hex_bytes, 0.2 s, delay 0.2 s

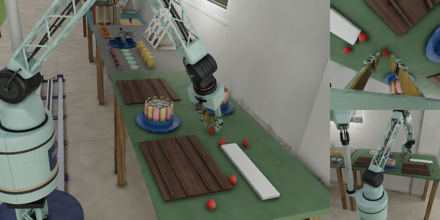R 256 696 1193, 29 89 36, -79 1 61, 41. Base. Camera 743, 3 47 88, 100 -7 0

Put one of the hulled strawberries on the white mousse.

818800835800800800C3C800800800
